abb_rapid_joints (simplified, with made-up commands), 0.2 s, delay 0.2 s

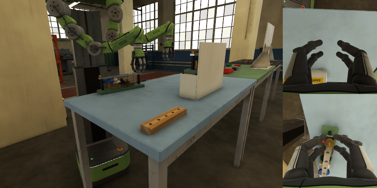R joints -59 31 7 77 115 154 159, 342 240 982, 0 0 -100, 97 25 -1, 19, tips 19 -18 146, 18 17 146, -18 19 146, -18 -20 147. L joints 65 -13 82 45 118 151 -22, 262 585 1044, 1 0 -100, -26 97 0, 38, tips 18 27 147, 18 -27 146, -18 -27 147, -18 27 147. Torso joints 809. Base. Camera 1320 -309 1118, -83 48 -27, 51 86 -3
T_ROB_R: MoveAbsJ [-59.1,30.5,7.0,77.3,115.1,153.7,159.4], v10, fine, tool0;
T_ROB_R: g_MoveTo 18.7;
T_ROB_R: Set_thumb [18.8,-17.8,146.2];
T_ROB_R: Set_index [18.4,17.0,146.4];
T_ROB_R: Set_middle [-18.4,18.8,146.5];
T_ROB_R: Set_ring [-18.4,-19.7,146.8];
T_ROB_L: MoveAbsJ [65.1,-13.2,82.5,44.7,118.0,150.8,-22.4], v10, fine, tool0;
T_ROB_L: g_MoveTo 37.8;
T_ROB_L: Set_thumb [18.3,26.7,146.5];
T_ROB_L: Set_index [18.4,-27.2,146.4];
T_ROB_L: Set_middle [-18.4,-27.0,146.8];
T_ROB_L: Set_ring [-18.4,26.8,146.5];
Set_torso [809.4];
Set_base [0.0,0.0,0.0];

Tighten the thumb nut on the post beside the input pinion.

T_ROB_R: MoveAbsJ [-59.0,30.0,7.8,76.7,115.2,153.5,153.2], v20, fine, tool0;
T_ROB_R: g_MoveTo 19.8;
T_ROB_R: Set_thumb [18.9,-18.1,146.2];
T_ROB_R: Set_index [18.4,17.7,146.5];
T_ROB_R: Set_middle [-18.4,18.7,147.0];
T_ROB_R: Set_ring [-18.4,-19.0,146.7];
T_ROB_L: Set_index [18.4,-26.7,146.3];
T_ROB_L: Set_middle [-18.4,-26.5,146.7];
T_ROB_L: Set_ring [-18.4,27.1,146.5];
